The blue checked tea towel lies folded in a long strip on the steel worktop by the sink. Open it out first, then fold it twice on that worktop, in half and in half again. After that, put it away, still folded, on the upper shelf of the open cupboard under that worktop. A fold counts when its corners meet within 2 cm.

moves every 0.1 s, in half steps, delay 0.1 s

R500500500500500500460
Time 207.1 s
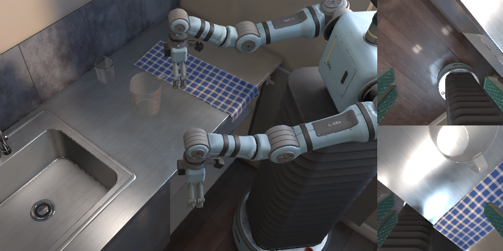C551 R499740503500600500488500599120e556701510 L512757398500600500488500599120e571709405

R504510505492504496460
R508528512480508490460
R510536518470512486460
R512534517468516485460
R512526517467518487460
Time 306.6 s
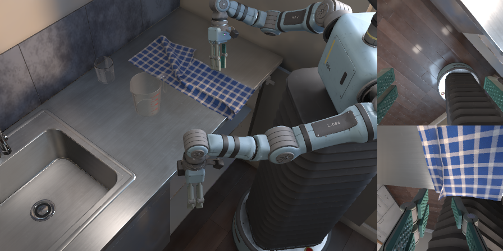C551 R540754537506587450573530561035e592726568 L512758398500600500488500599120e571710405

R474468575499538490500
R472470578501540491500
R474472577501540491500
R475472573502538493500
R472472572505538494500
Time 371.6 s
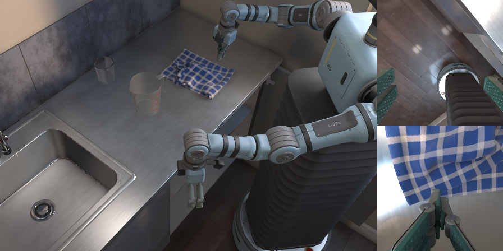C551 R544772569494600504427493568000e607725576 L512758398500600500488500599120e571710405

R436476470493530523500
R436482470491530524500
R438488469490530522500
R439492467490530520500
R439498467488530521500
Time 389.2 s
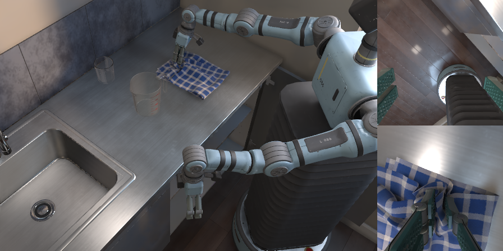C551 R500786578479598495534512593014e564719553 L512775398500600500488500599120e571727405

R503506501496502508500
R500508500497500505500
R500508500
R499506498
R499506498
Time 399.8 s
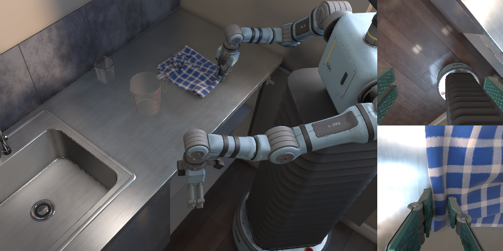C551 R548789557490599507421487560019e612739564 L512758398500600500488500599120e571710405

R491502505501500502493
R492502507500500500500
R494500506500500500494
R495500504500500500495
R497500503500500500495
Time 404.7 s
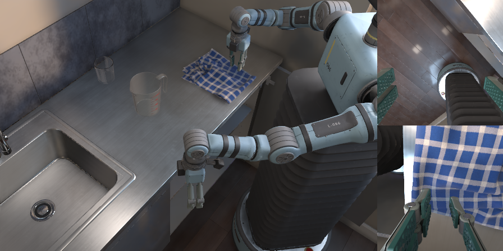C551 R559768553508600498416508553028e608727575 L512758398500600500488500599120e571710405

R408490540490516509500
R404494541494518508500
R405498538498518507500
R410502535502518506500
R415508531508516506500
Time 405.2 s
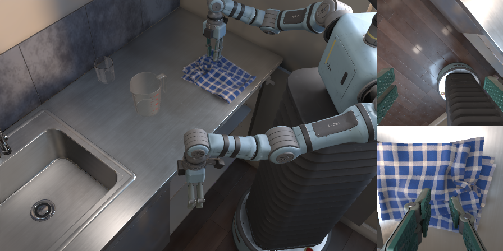C551 R534766564504599487423511563028e589726566 L512758398500600500488500599120e571710405

R419514528513512507500
R426518524519506507500
R433518521523502505500
R458510513520500504500
R483502505512498505500
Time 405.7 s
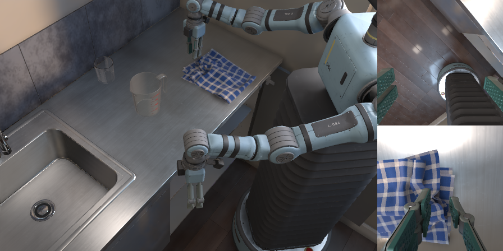C551 R515771571502600495429505570028e570715553 L512758398500600500488500599120e571710405

hold
hold
hold
hold
R499504498 L499504498
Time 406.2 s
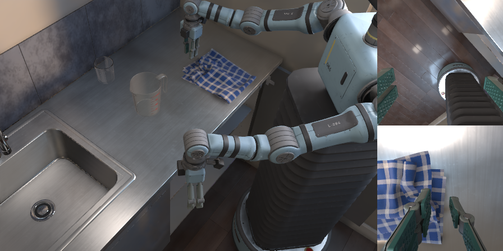C551 R513771572500600500428500569028e569715551 L512758398500600500488500599120e571710405

R499518498e500518500 L499518498e500518500
R500534500e500534500 L500534500e500536500
R500546500e500548500 L503546501e500548500
R498542501e500546500 L500542500e500546500
R498530501e500536500 L500530500e500536500
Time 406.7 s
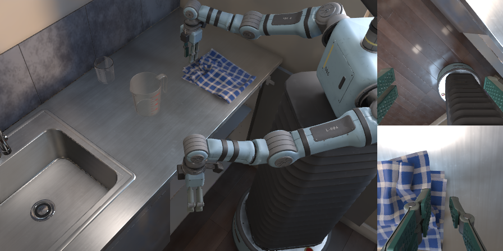C551 R513777572500600500428500569028e569721551 L512764398500600500488500599120e571716405

R500512500 L500512500
hold
hold
hold
hold
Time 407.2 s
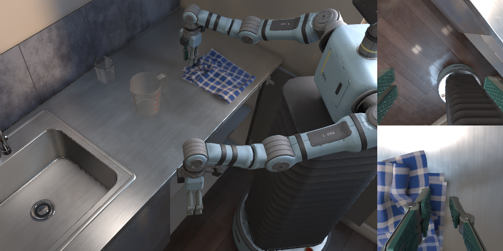C551 R512781572500600500428500569028e569726551 L512768398500600500488500599120e571720405

R500502500
R500506500500502500500
R499510498
R499510498500502500500
R499510498
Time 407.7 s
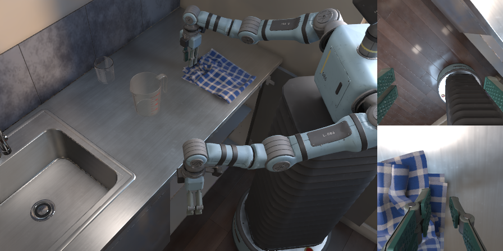C551 R512783571500600500429500570028e569726551 L512768398500600500488500599120e571720405

R497510499500502500500
R497512499
R497510499500502500500
R499510498
R499512498500502500500
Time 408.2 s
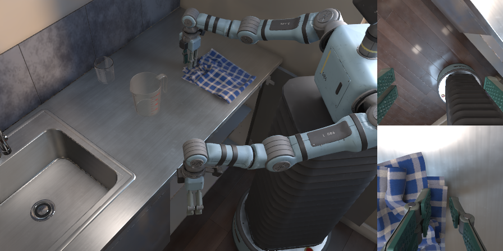C551 R512786571501600499430501571028e568725550 L512768398500600500488500599120e571720405

R497512499497502499500
R497510499
R497508499500502500500
R500508500
R500508500
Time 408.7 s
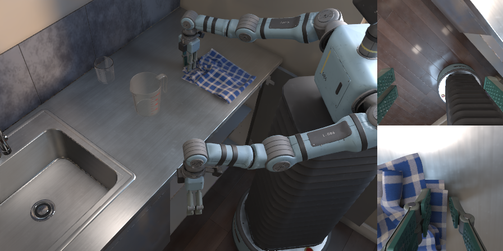C551 R511789571501600498431502573028e566721549 L512768398500600500488500599120e571720405

R500506500
R502500499
hold
hold
R498500501
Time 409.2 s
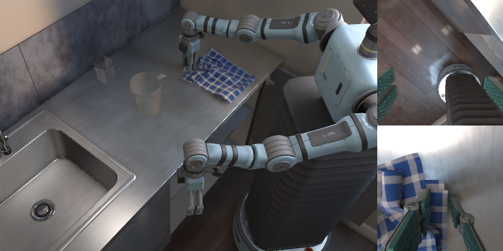C551 R512789571501600498431502573028e566722549 L512768398500600500488500599120e571720405

hold
hold
hold
R500502500500500500497
R503502497
R505500496500500500492
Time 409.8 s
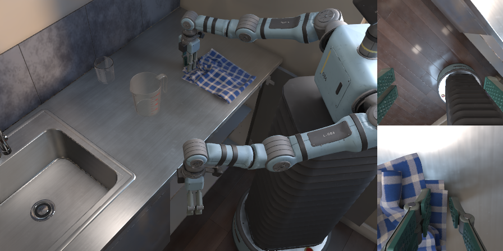C551 R512789571501600498431502573026e565721549 L512768398500600500488500599120e571720405

R505502496
R505502496500500500492
R505500494503500501500
R506500494503500503497
R506500494506500506500
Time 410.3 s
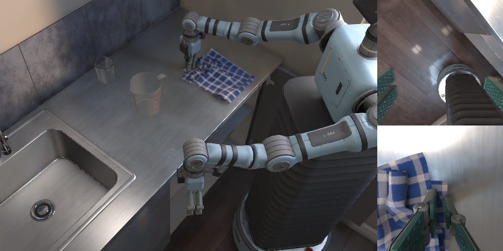C551 R513789570501600499431501572010e568726549 L512768398500600500488500599120e571720405

R507500496506500506497
R507500496
R505500496
R503500497
hold
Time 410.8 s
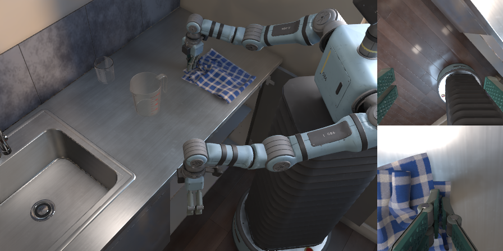C551 R514789568497600503431496572001e573733550 L512768398500600500488500599120e571720405

hold
hold
hold
R496478487
R490460474498500501500
R491468478
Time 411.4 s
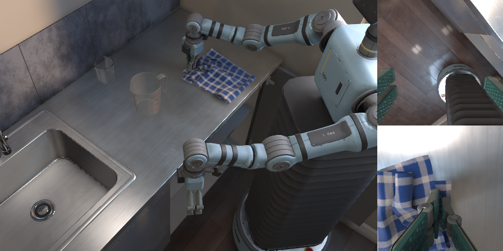C551 R513786567497600503431496572001e573733550 L512768398500600500488500599120e571720405

hold
hold
hold
R499508498499500498500
R496516495497500499500
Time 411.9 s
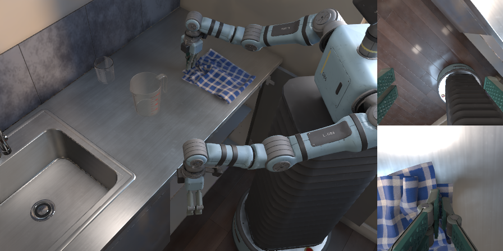C551 R513784565497600502431497572001e572733549 L512768398500600500488500599120e571720405

R498522494497500499500
R499522498499500498500
hold
R500504500502500499510
hold
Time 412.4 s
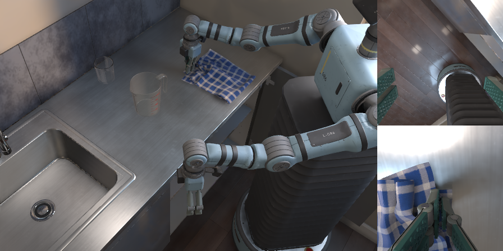C551 R512788564499600501431499572001e571732548 L512768398500600500488500599120e571720405

hold
hold
R500500500500500500509
R495500506501500502500
R491498511501500504513
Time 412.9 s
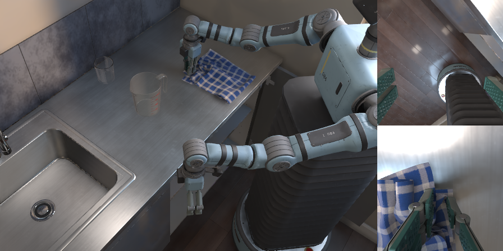C551 R512788564499600502431498572021e571732547 L512768398500600500488500599120e571720405

R490498514504500505500
R489494512
R492472509500500500500
R499446509498502494500
R517430522496506487500
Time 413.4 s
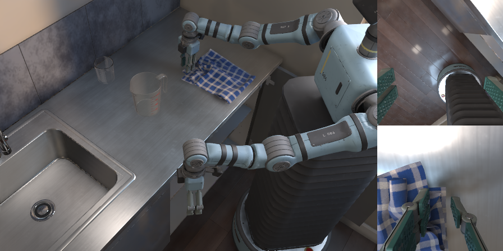C551 R510784567497600502431496572032e569729548 L512768398500600500488500599120e571720405

R534430535496508482500
R529454526498506486500
hold
R503498501
R500500500
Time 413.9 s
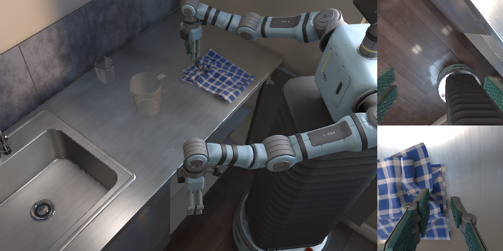C551 R514773572507600500434504575032e567721551 L512768398500600500488500599120e571720405

R502500499500502500512
R507502502500514500500
R513502507500528500500
R516502510500534500500
R518504509498536501500
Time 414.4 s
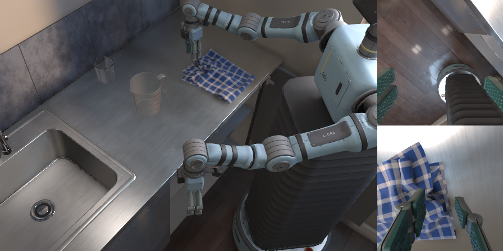C551 R516773573507600500445504583044e568722552 L512768398500600500488500599120e571720405

R517504507498536501500
R517504507500536500500
R517504507500536500500
R517502507500536500500
R519502509500536500500
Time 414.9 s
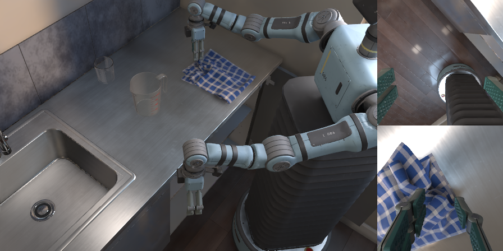C551 R520774575505600498475504597044e573726556 L512768398500600500488500599120e571720405

R519504507500536500500
R518504509500534500500
R518504509500534500500
R519504509500536500500
R521504508503536501500
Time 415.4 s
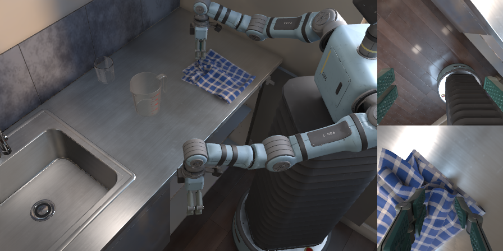C551 R525775577504600497507503600044e578729561 L512768398500600500488500599120e571720405

R524504509503534501500
R524506509503534501500
R524506509503534501500
R524504509503532503500
R516502505503520501500
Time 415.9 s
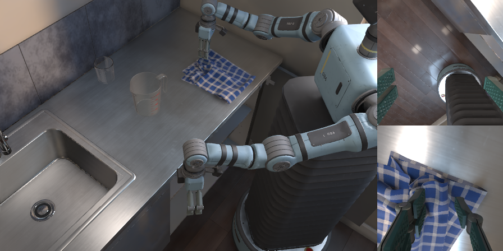C551 R531777580501600500539500592044e586732566 L512768398500600500488500599120e571720405

R507502502500508500500
hold
hold
R497510499502496499496
R497520499504494499500
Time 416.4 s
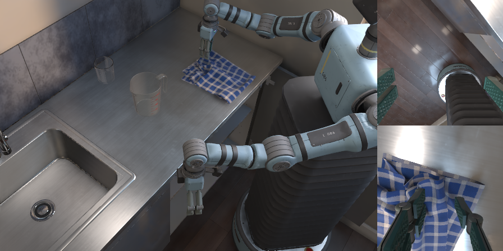C551 R532777580500600500544500590044e589733568 L512768398500600500488500599120e571720405

R497526499504494499500
R496526499506494498500
R496526499506492498500
R497524497504494499500
R497516499504496499500
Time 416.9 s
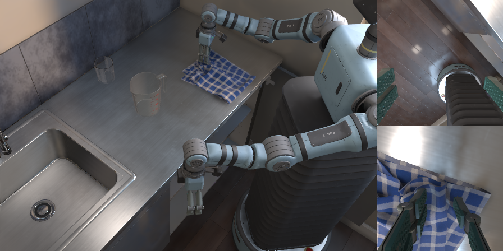C551 R531784580502600504538496592040e588735565 L512768398500600500488500599120e571720405

hold
hold
hold
R500502500
R500506500500498500500
R499510498501498502500
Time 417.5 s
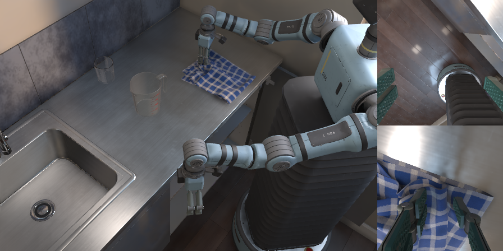C551 R531786580502600505537494593040e587736564 L512768398500600500488500599120e571720405

R499510498
R500508500
R500506500
R500506500
R500508500
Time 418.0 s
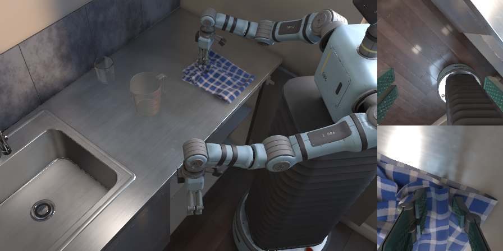C551 R530788580502600506537494593040e588737563 L512768398500600500488500599120e571720405

R500500500
hold
hold
R500500500
hold
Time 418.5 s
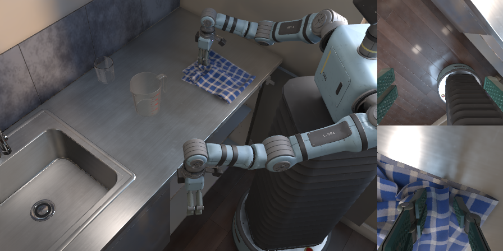C551 R530788580501600505537494593040e588737563 L512768398500600500488500599120e571720405

hold
R500502500
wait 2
R499500498505500496497
R498500494511500494493
R497500490517500493500
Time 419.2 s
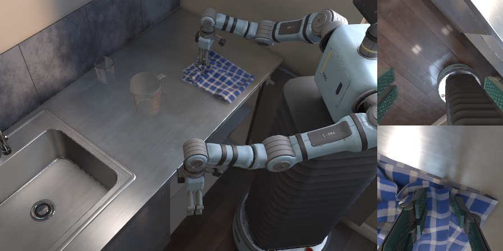C551 R530788580502600507537493593039e587737562 L512768398500600500488500599120e571720405

R497500490519500494490
R496500489517500495490
R496498489513500494490
R497498490509500495500
R497500490504500499493
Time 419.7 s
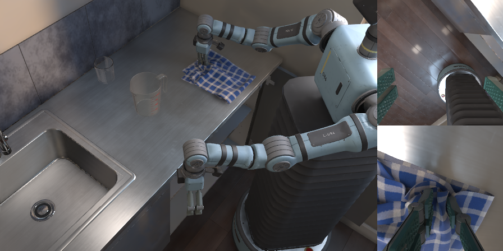C551 R529788577507598520536479591016e584740556 L512768398500600500488500599120e571720405

R498500492496500501500
R498500492492500502497
R498500494490500503500
R498500494492500502500
R499502498494500502500
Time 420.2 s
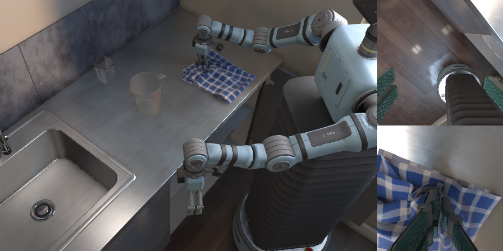C551 R529788575507598518536481591003e583740555 L512768398500600500488500599120e571720405

hold
R500500500
hold
hold
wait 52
R505486503492512502500
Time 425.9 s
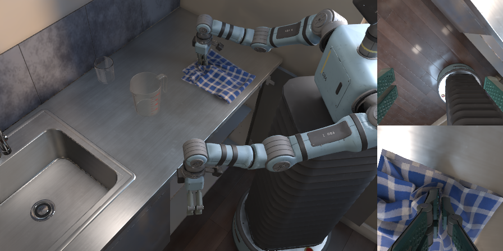C551 R528788575506599515536484592003e584740556 L512768398500600500488500599120e571720405

R511472507486524502500
R516470518484530503500
R524476528484532503500
R533490546486532502500
R540500559489530506500
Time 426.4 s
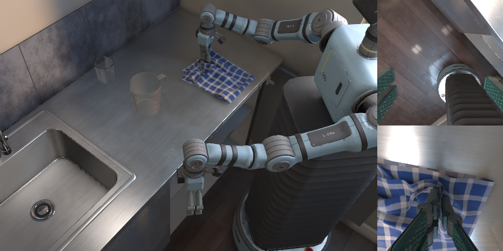C551 R532782579505600503556495583003e586736563 L512768398500600500488500599120e571720405

R532512555495520506500
R520516538500508506500
R510512518
R504504505
hold
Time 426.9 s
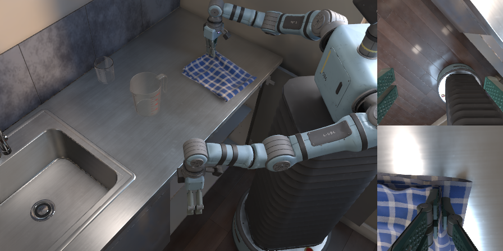C551 R538785589501600499566500575003e595732573 L512768398500600500488500599120e571720405

hold
hold
R504492505488500508500
R508486512475500514500
R514486519471502520500
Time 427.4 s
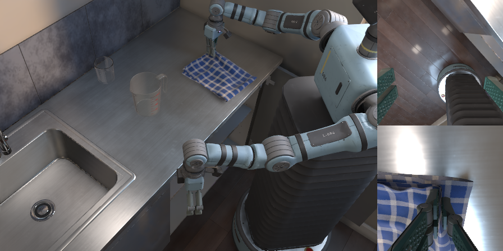C551 R539784590498600494565506575003e596731574 L512768398500600500488500599120e571720405

R517492522473504521500
R515498520478504517500
R512504517487504512500
hold
hold
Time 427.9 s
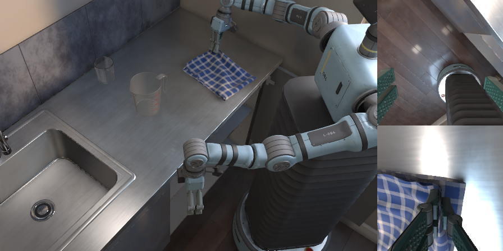C551 R542784594483596477565529570003e605724582 L512768398500600500488500599120e571720405

R500500500
hold
R502502499502500499500
R502514499513500494500
R503524501522500491500
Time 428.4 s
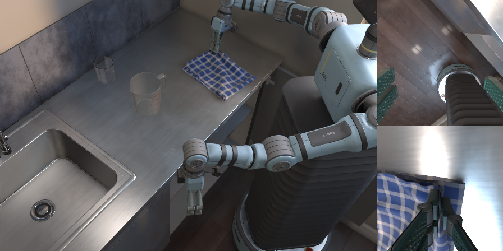C551 R542784594484596478565527571003e606723583 L512768398500600500488500599120e571720405

R501518502518500492500
R500506500508500498509
hold
R501502502500500500500
hold
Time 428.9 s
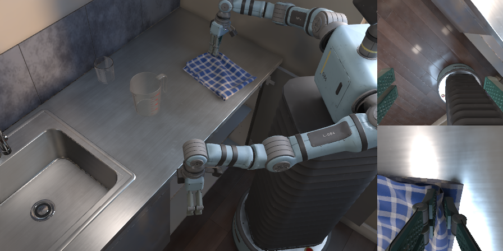C551 R542787594488598488566517573012e606726581 L512768398500600500488500599120e571720405

R503500501500500500516
R506498506503502497500
R512498513508504493524
R517498515508504491500
R517494515506504492500
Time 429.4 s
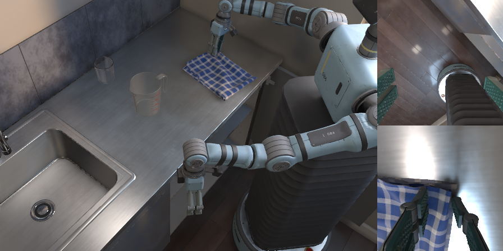C551 R544787596491599491568513572043e606726581 L512768398500600500488500599120e571720405

R509470510503500495500
R501446502499498498500
R489440485494494502500
R477442467492490507500
R470446459490490509500
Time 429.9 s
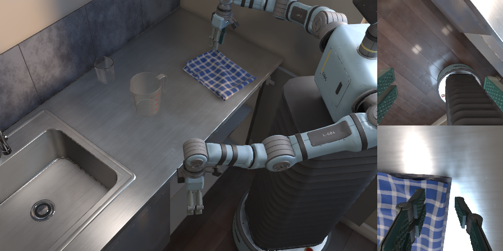C551 R544777596492599491567512574044e606721583 L512768398500600500488500599120e571720405

R471450461488490510500
R480468477
hold
hold
hold
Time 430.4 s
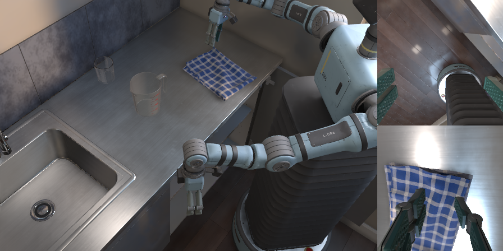C551 R539769590488598485562519576044e604719584 L512768398500600500488500599120e571720405

R483500485497514499503
R466500471494526495500
R457500463494532494500
R457502463498534492500
R457502463499534492500
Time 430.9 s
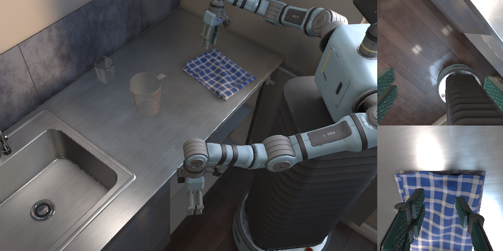C551 R532769585489598484575519563047e597724578 L512768398500600500488500599120e571720405

R456500466501532491500
R456500466504532492500
R453504464508532491500
R453510463512532492500
R453518464515530493500
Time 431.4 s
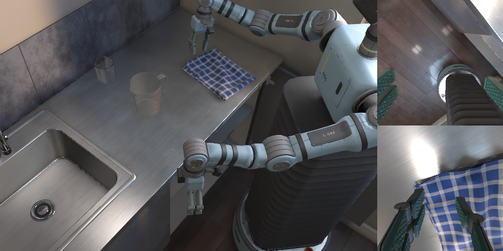C551 R521770576493599489592510538047e581727566 L512768398500600500488500599120e571720405

R456530468519528494500
R462536472522524495500
R478524482516514499500
R491510492
R500502500503500501500
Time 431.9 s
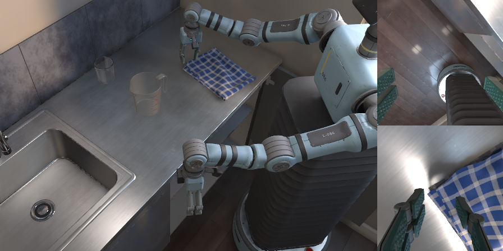C551 R512776569498600504598501520047e570728551 L512768398500600500488500599120e571720405

hold
hold
R501504502499486503493
R501508502497470503500
R501508504494464502500
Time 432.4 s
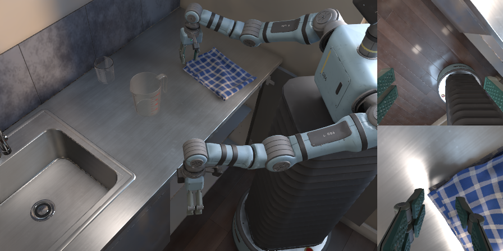C551 R512777569496600503596503527044e571729551 L512768398500600500488500599120e571720405

R504508505494464502500
R504508505495464504500
R504510505495464504500
R501508504495466504500
R501510502497468503500
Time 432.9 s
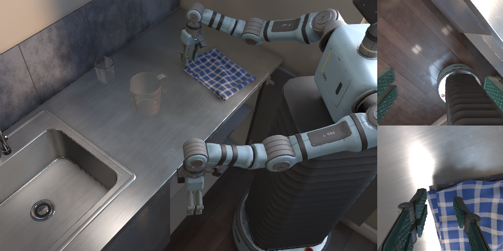C551 R512779570494600497582507557040e573729554 L512768398500600500488500599120e571720405

R501516502499480503500
R503524501498492501500
R502528499
R500526500
R500514500
